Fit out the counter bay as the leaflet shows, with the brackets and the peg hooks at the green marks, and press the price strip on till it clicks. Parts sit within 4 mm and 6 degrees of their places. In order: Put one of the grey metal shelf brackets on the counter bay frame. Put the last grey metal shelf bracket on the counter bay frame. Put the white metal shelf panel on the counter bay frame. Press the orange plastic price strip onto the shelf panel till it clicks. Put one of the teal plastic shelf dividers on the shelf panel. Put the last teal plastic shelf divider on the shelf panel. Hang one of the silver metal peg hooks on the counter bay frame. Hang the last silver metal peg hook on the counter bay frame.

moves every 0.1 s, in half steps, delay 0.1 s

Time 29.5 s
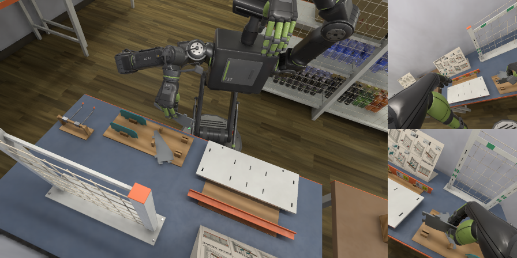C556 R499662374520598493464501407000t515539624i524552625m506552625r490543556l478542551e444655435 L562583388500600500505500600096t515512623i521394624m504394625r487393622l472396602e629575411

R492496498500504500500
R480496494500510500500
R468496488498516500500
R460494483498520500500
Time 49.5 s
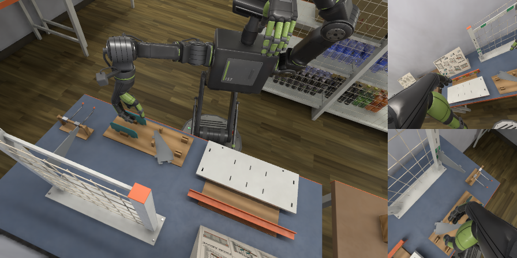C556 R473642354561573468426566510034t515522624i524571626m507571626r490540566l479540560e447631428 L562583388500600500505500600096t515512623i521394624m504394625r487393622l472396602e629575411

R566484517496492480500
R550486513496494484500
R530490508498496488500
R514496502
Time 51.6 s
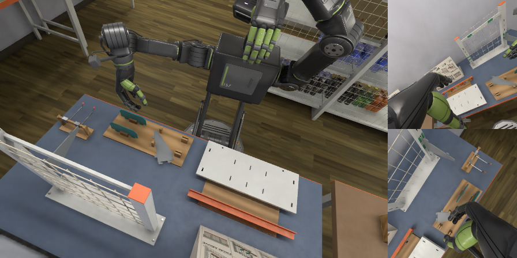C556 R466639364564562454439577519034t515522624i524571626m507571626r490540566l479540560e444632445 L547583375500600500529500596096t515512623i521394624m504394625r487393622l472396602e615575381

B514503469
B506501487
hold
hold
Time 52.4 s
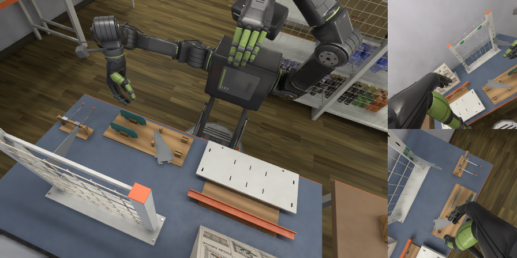C556 R460639369560562449441577523034t515522624i524571626m507571626r490540566l479540560e444632449 L541583374500600500536500593096t515512623i521394624m504394625r487393622l472396602e612575375

hold
hold
Lm500501500
Li498500500m500515500r500508501l500501501
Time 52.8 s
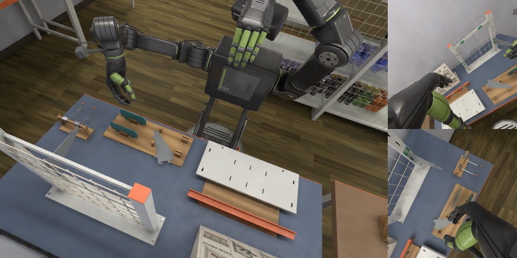C556 R459639368560562449441577523034t515522624i524571626m507571626r490540566l479540560e444632449 L541583374500600500536500593096t515512623i521394624m504394625r487393622l472396602e612575375

Li496500500m500547485r500538496l502520507
Li495500500m501555465r502563471l505552498
Lm502541453r502553450l507562471
Li498500500m502517465r502526452l505541452
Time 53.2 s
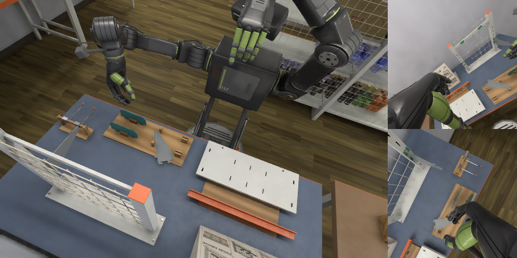C556 R459639368560562449441577523034t515522624i524571626m507571626r490540566l479540560e444632449 L541583374500600500536500593076t515512623i517395624m505447601r488448605l475435607e612575375

Lr501504473l502513464
Lm501501495l500500483
hold
L498506498500502500500t500489501i500511501m500500499r500500499l501499497
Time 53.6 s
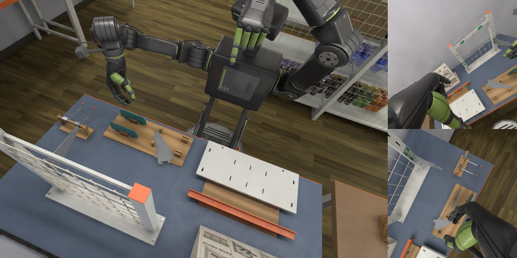C556 R459639368560562449441577523034t515522624i524571626m507571626r490540566l479540560e444632449 L541583374500600500536500593072t515512623i515395624m506456575r490460567l478462563e612575375

L492520496500504500500e506500498
L482538492500508500500t500487500i500513500e514498498
L472552488500514500500t500491497e512502492
L466566483500516500500t500495498i500506495e504512476
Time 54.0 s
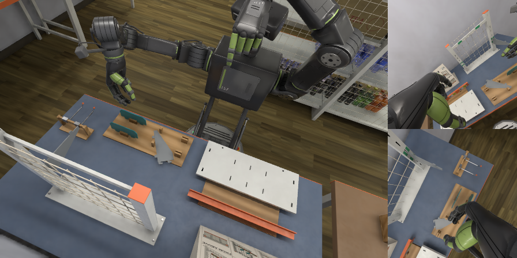C556 R459639368560562449441577523034t515522624i524571626m507571626r490540566l479540560e444632449 L539587373500600500539500592054t515501624i516407625m506456574r490460566l479461560e613575375

L462580483500518502500t500495498i500503499e495522462
L460586483500518502500t500491502i500509501m500500498r500500498l500500498e489528458
L458586485500518500500t500499498i500500499m500501500r500500499l500500499e483530460
L458582487500520500500t500497502i500505498m500500499e479530462
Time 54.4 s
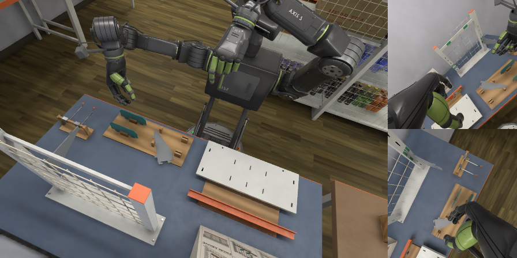C556 R459639368560562449441577524034t515522624i524571626m507571626r490540566l479540560e444632449 L530604369500600500551500586042t515492622i515414624m506456574r490460566l479461560e613579368

L460580487500520502500t500492501i500509498m500500497r500500498l500500498e479530464
L460580485500520502500t500503499i500497498m500500501r500500501l500500501
L458582485500518502500t499504496m500500502
L456584483500518500500
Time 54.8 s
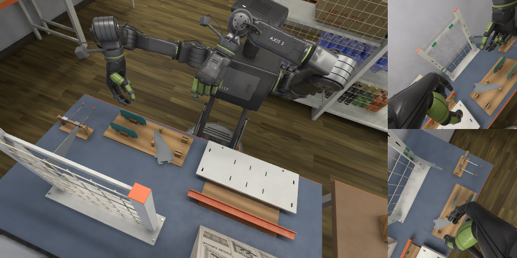C556 R459639368560562449441577523034t515522624i524571626m507571626r490540566l479540560e444632449 L519625366500600500565500576036t516489623i515418621m506457573r490460565l479461559e607588357

L458584483500520500500
L460582485500520502500i499499500
L460582487500520502500t500501500
L458580487500518502500
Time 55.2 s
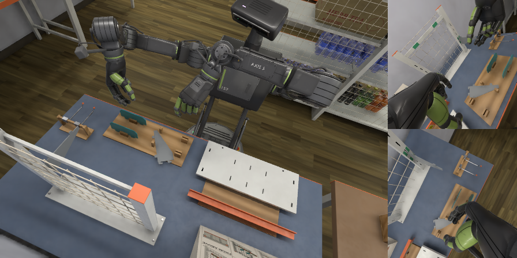C556 R459639368560562449441577524034t515522624i524571626m507571626r490540566l479540560e444632449 L509644362500600500575500566043t514493620i515413620m506456574r490460566l479461560e600599350

L454582489500518502500t501501500
L454586489500518500500t501500500
L458586487500518500500e460576475
L462588487500518502500e464588473
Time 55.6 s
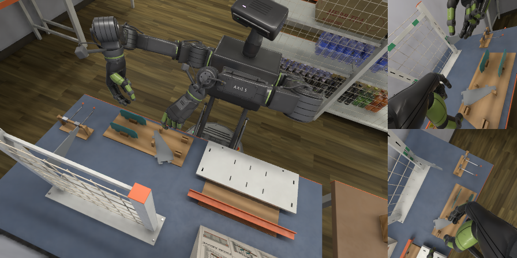C556 R459639368560562449441577524034t515522624i524571626m507571626r490540566l479540560e444632449 L500661360501600500583499556044t515493620i515413620m506456574r490460566l479461560e593608347

L470590492500516502500e470596476
L476586494498512502500e472592484
L480576496498512502500e478584490
L484560498500510502500e486568494
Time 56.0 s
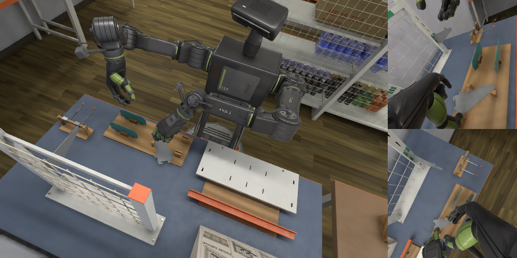C556 R459639368560562449441577524034t515522624i524571626m507571626r490540566l479540560e444632449 L492683357500600500589500545044t515493620i515413620m506456574r490460566l479461560e586632341

L488544498500506502500e486548500
L492526498500504500500
L498510500
hold
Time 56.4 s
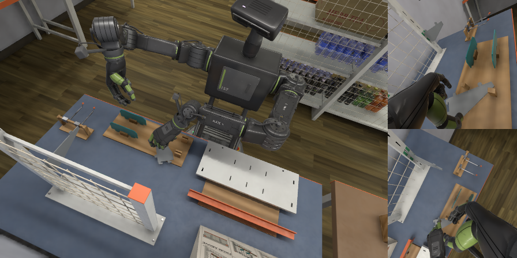C556 R459639368560562449441577524034t515522624i524571626m507571626r490540566l479540560e444632449 L489691357500600500591500540044t515493620i515413620m506456574r490460566l479461560e584639341

hold
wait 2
L504496500
L504494502
L504494502
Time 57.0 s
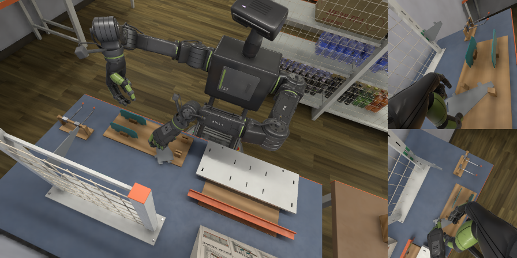C556 R459639368560562449441577523034t515522624i524571626m507571626r490540566l479540560e444632449 L489691356500600500591500541044t515493620i515413620m506456574r490460566l479461560e585639341

hold
hold
L502504502t500498497i501504494
L502510502t500495494i501505496
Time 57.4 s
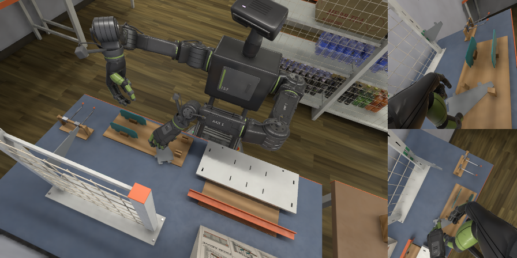C556 R459639368560562449441577523034t515522624i524571626m507571626r490540566l479540560e444632449 L489691357500600500591500541043t515493620i515413620m506456574r490460566l479461560e585639341

L500516502t500492499i501508500m500500499r500500499l500500499
L500520502t500499497i500501497m499500500r500500501e498526500
L500526502498500502500t500497500i500503498m500500499r500500499e496540500
L502530504t501490498i501509497m500500497r500500498l501500498e496534500
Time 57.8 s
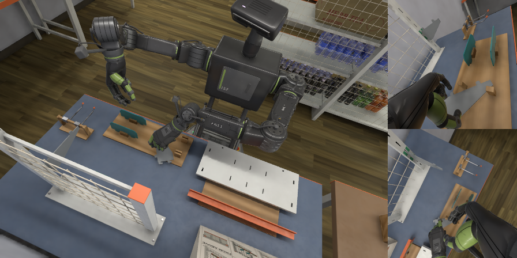C556 R459639368560562449441577523034t515522624i524571626m507571626r490540566l479540560e444632449 L489695357500600500591500540034t515487616i516420615m506456574r490460566l478461559e584642341

L502526504t500500498i500499500m501500500r500499500l501500500e496522502
L500522504t500497499i500503499m500500499r500500499l500500499
L500518502t499507497i499493498m500500502r500500501l500500501
L500512502t500501499i500499499m500500501e496524504
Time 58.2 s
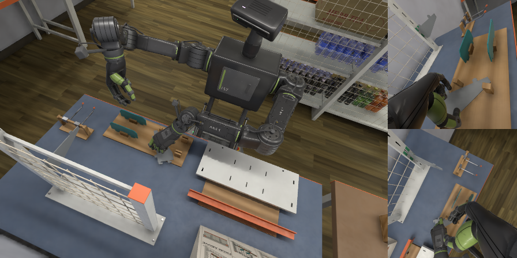C556 R459639368560562449441577524034t515522624i524571626m507571626r490540566l479540560e444633449 L488702357500600499591501540029t515484614i516423613m506456573r490460565l479461558e584648341

Lt500504498i500495499r500500501
L502500500i500498500l500500501
hold
hold
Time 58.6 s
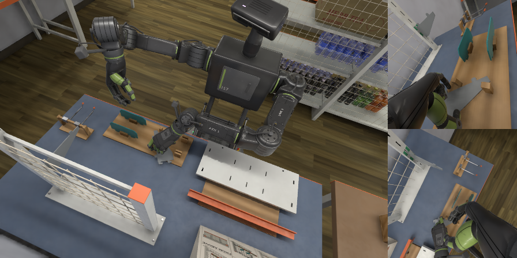C556 R459639368560562449441577524034t515522624i524571626m507571626r490540566l479540560e444632449 L488703357500600499591501541035t515488612i516418613m506456574r490460566l478461560e584651341

hold
L502502500
L504506500
L504508498
L502508498
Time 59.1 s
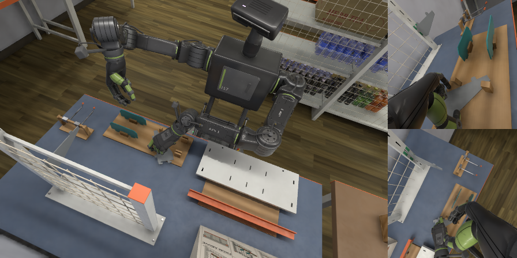C556 R459639368560562449441577524034t515522624i524571626m507571626r490540566l479540560e444632449 L488704357500600499591501541036t515488612i516418613m506456574r490460566l478461560e584651341

L502506498
hold
hold
L502498502
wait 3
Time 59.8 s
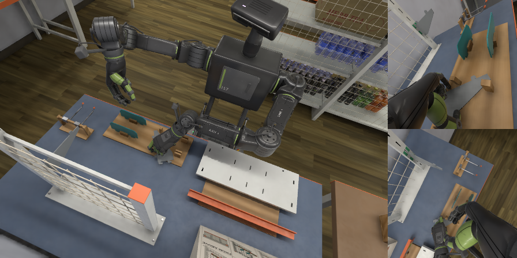C556 R459639368560562449441577523034t515522624i524571626m507571626r490540566l479540560e444632449 L488705357500600499591501541036t515488612i516418613m506456574r490460566l478461560e584652341

L502500502
hold
L504500500
L504500500
L502502500
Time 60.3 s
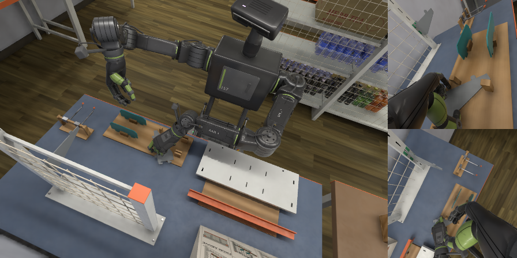C556 R459639368560562449441577523034t515522624i524571626m507571626r490540566l479540560e444632449 L488706357500600499591501541035t515488612i516418613m506456574r490460566l478461560e584653341

L502502502
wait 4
Li499500500
Lt500500501
hold
L502500500
hold
hold
hold
L502504500500500500500
L502506500502500498500
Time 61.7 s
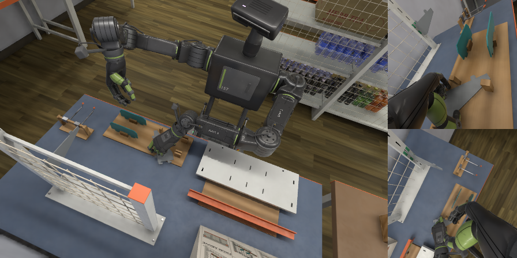C556 R459639368560562449441577523034t515522624i524571626m507571626r490540566l479540560e444632449 L488706357500600500591500540036t515488612i515418613m506456574r490460566l478461560e584653341

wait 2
Li501500500
hold
L504506500
Li500500501
hold
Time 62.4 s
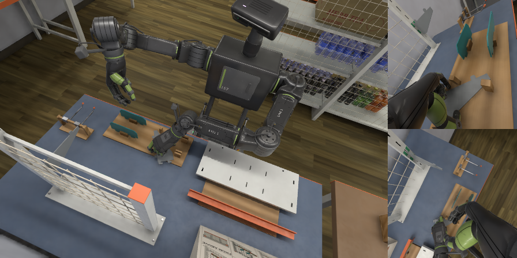C556 R459639368560562449441577523034t515522624i524571626m507571626r490540566l479540560e444632449 L488706357500600500592500540036t515488612i515418613m506456574r490460566l478461560e583653341

hold
Li500499501
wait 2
Lt501498500i500502500
Lt500494499i500506499m500500499r500500499l501500499
Lt501490499i501509499m500500497r500500497l501500497
Lt501491499
Lt500496500i500502500m500500497r500500497l500500497
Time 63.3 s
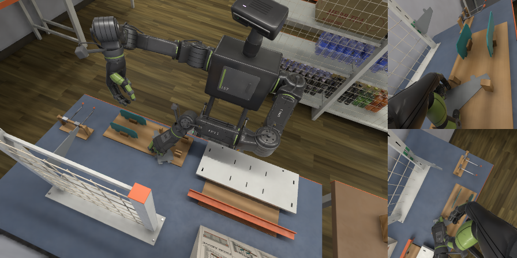C556 R459639368560562449441577523034t515522624i524571626m507571626r490540566l479540560e444632449 L488706357500600500592500540033t515487611i515421612m506456571r490460563l479461557e584653341

L502506500m500500497r500500497l500500498
Lm500500497r500499498l500499498
hold
L504506500
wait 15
L502500500
hold
L504500500
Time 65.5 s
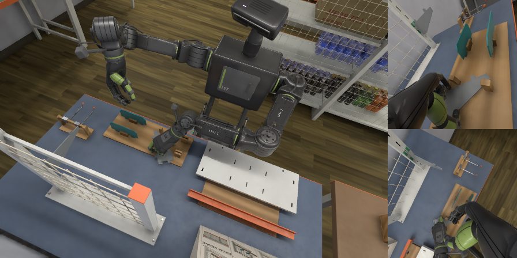C556 R459639368560562449441577524034t515522624i524571626m507571626r490540566l479540560e444632449 L488706357501600500591499540033t515487611i515421612m507456568r490459561l479460555e584653341

L504496500
L504494500
L504492500t501496499i501504499
L502492500t501495499i501505499r500499499
L502492500m500500499l500500499
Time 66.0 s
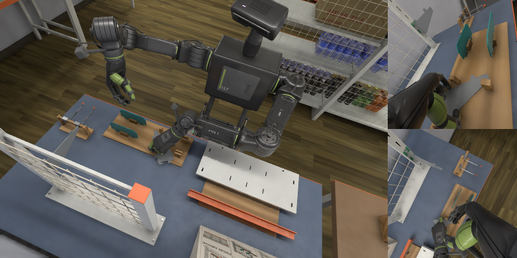C556 R459639368560562449441577524034t515522624i524571626m507571626r490540566l479540560e444632449 L488706357501600501591499540032t515486611i515422612m507456568r490459561l479460555e584652341

Lt500496499i500503499m500499498r499499498
L502496502t500497499i500502499m500499498r499499498l500499498
Lt500501496i500498496m500500507r500502506l500501506
Li500498497
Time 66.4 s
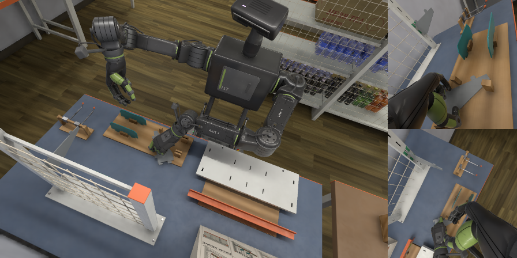C556 R459639368560562449441577523034t515522624i524571626m507571626r490540566l479540560e444632449 L488705357501600500591499541024t516480610i516426610m507455566r490458559l478459553e584652341

Li501504498r500501506
Lt501496499
hold
Li501505500
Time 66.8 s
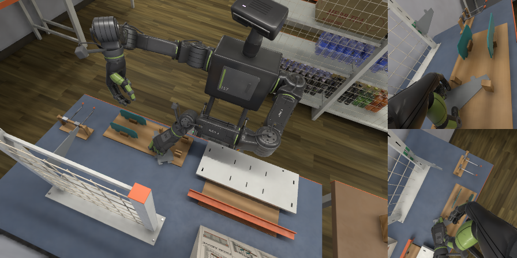C556 R459639368560562449441577523034t515522624i524571626m507571626r490540566l479540560e444632449 L488705357501600500591499540022t516480606i517429608m507456574r490460566l478461560e584652341

Lt500498500i500505500
Li500505500
Lt500497500i500505500
Lt501496500i501505500
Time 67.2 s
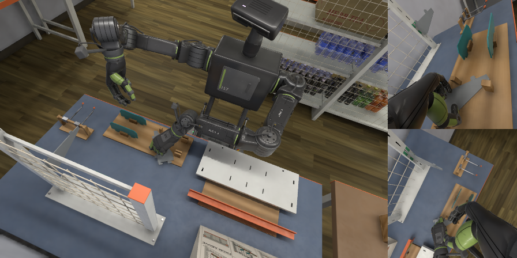C556 R459639368560562449441577523034t515522624i524571626m507571626r490540566l479540560e444632449 L488705357501600500591499540016t517477606i517435608m507456574r490460566l478461560e584652341

Lt501496500i501505500
Lt501496500i501505500
Lt500496500i500505500
Lt500496500i500505500
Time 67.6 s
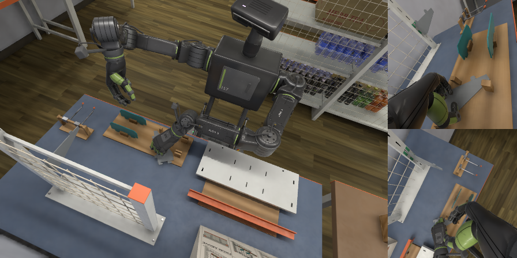C556 R459639368560562449441577523034t515522624i524571626m507571626r490540566l479540560e444632449 L488705357501600500591499540009t518472607i518440608m507456574r490460566l478461560e584652341

Lt500496500i500505500
Lt500496500i501505500
Lt500496500i501504500
Lt500496500
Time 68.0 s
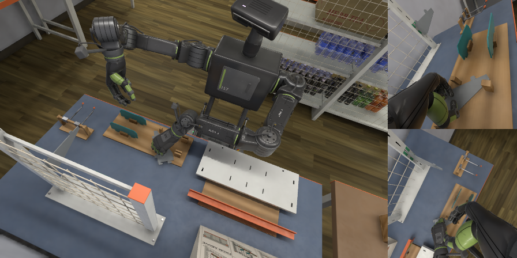C556 R459639368560562449441577523034t515522624i524571626m507571626r490540566l479540560e444632449 L488705357501600500591499540001t517467607i519446608m507456574r490460566l478461560e584652341

Lt500496500
L502496500t500496500
L504492500500502500500t500495500
L504486500500506500500t500495500
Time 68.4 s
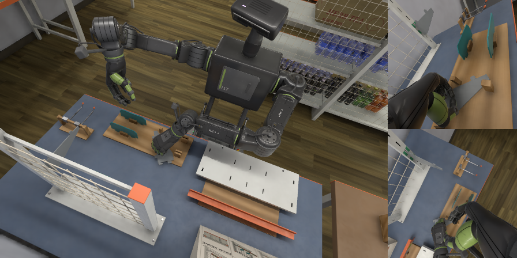C556 R459639368560562449441577523034t515522624i524571626m507571626r490540566l479540560e444632449 L488705357501600501592499540000t518462607i520449608m507456574r490460566l478461560e584652341

L504482500500508502500t500499499i500501499
L504484500498506502500t500498498i500503498m500500499r500500499l501500498
L504488500498504500500m500500497r500500497l501500497
L502490500500504500500
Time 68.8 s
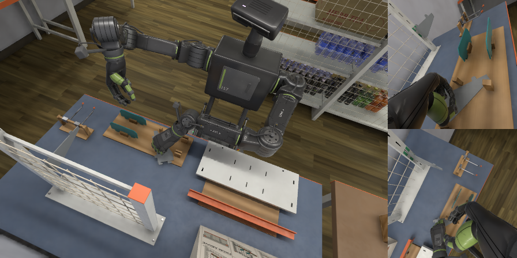C556 R459639368560562449441577523034t515522624i524571626m507571626r490540566l479540560e444632449 L489702356500600500593500536000t517461607i519448608m507456574r490460566l478461560e585651340

Lm500500497r500500497l500500497
Lm500500497r500499498
Lr500499498l500499498
hold
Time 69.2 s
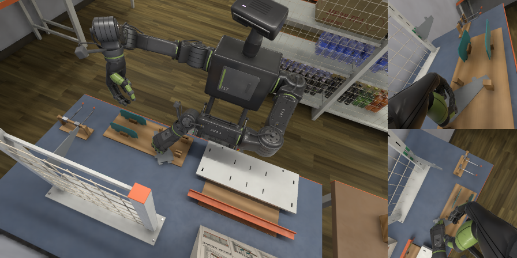C556 R459639368560562449441577523034t515522624i524571626m507571626r490540566l479540560e444632449 L489701356500600500594500535000t517460606i519449608m507456569r490459561l478460555e585650340

Lt501499501i500500502m500501501
Lt501507508i498488512m499502511
Lt496527518i499469519m498491537r500500502l501501501
Lt498542516i502454514m498457552l500500502
Lt497542507i504462504m499443543l500500503
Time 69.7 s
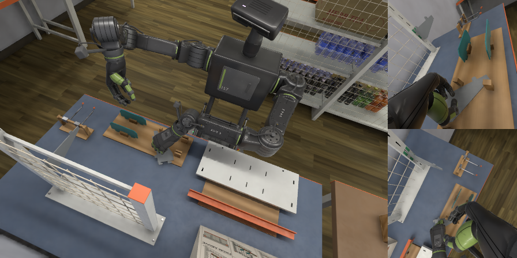C556 R459639368560562449441577523034t515522624i524571626m507571626r490540566l479540560e444632449 L489701356500600500594500535021t516477621i517427625m505455595r490459562l479460556e585650340

Lt501526499i506480498m501454518r500500502l500500502
Lt500512498i504491498m502478502r500500502l500500502
Lm501487499r500500502
Lm501492500l500501501
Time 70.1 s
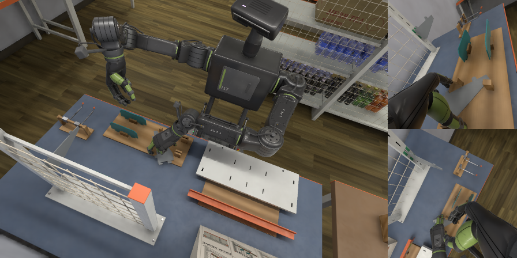C556 R459639368560562449441577523034t515522624i524571626m507571626r490540566l479540560e444632449 L489701356500600500594500535096t515511623i523397625m506401625r490459564l478460558e585650340

Lt500485501i500511501m500512500r500501501l501501501
Lt500489501i500515501m500511500r500501501
Lt500487500i500513500m500511499
L504498500t500499500i500499500m500501500
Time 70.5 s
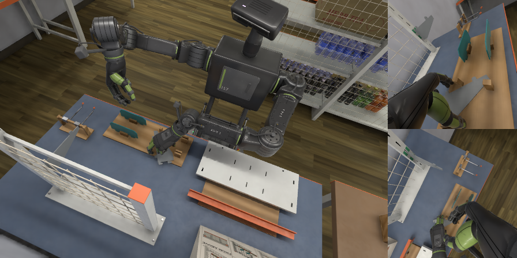C556 R459639368560562449441577523034t515522624i524571626m507571626r490540566l479540560e444632449 L489701356500600500594500535080t515501625i524406626m506406626r490460566l479461560e585650340

Lt500490501i500502501m500506500r500500499l500500499
Lt500496500i500501500m500501500r499500500l499500500
Lt500488500i500507500m500504500r500500499l500500499
Lt501484499i500509500m500506500r500500497l501500497
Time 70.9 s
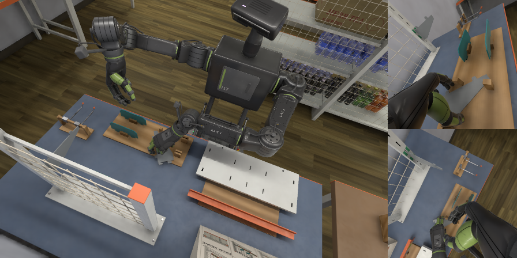C556 R459639368560562449441577523034t515522624i524571626m507571626r490540566l479540560e444632449 L489701356500600500594500535067t515493625i524410626m506410625r490460565l478461559e585651340

Lt500501500i500499500m500501500r500500501l501500500
Lt500507500i500499500m500501500
Lt499510500i500497499m500499500r500500502
Ll500500501
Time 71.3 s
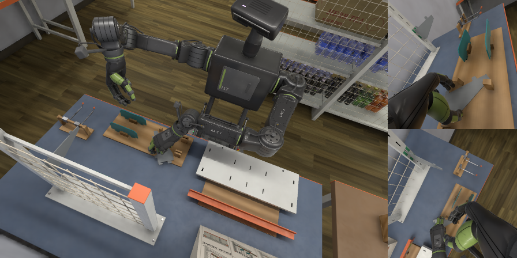C556 R459639368560562449441577523034t515522624i524571626m507571626r490540566l479540560e444632449 L489701356500600500594500535063t515491625i524413626m506413625r490460566l479461559e585651340

L502498502
L502500502
hold
L502500502
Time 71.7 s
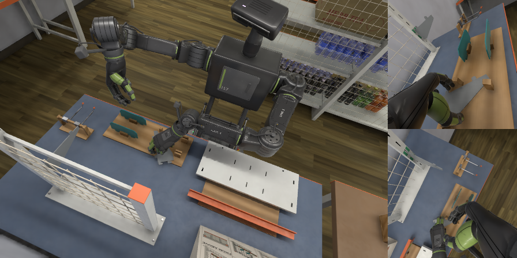C556 R459639368560562449441577523034t515522624i524571626m507571626r490540566l479540560e444632449 L489702356500600500594500535065t515493625i524413625m506413625r490460566l479461560e585651340

L502502502
L502504502
L502504500
L502502500
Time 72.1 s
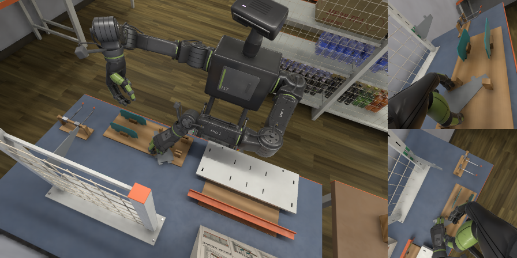C556 R459639368560562449441577523034t515522624i524571626m507571626r490540566l479540560e444632449 L489703356500600500594500535065t515493625i524413625m506413625r490460566l479461560e585651340

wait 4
Lt500496500i500506500m500505500
hold
Lt500496500i500506500m500505500
Lt500496500i500505500m500505500
